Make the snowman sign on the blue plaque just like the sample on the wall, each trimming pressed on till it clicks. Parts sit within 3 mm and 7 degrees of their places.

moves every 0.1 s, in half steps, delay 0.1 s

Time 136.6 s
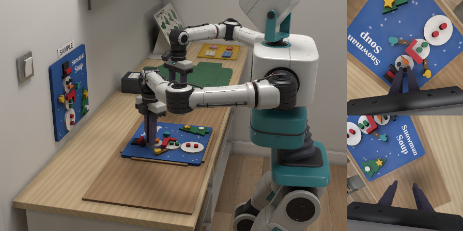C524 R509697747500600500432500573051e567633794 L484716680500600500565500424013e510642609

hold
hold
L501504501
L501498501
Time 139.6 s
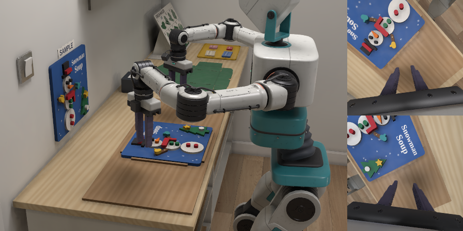C524 R509697747500600500432500573051e567634794 L480697640500600500564500424038e518633575

hold
hold
hold
hold
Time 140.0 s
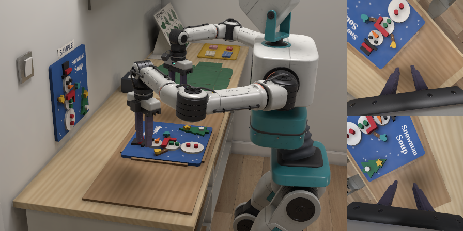C524 R509697747500600500432500573051e567634794 L480697640500600500564500424038e518633575

hold
hold
hold
hold
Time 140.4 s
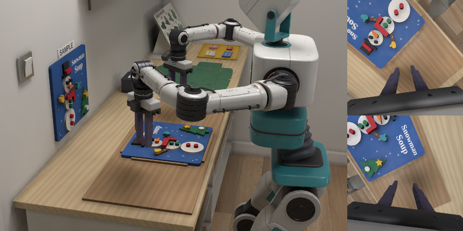C524 R509697747500600500432500573051e567634794 L480697640500600500564500424038e517633576

done
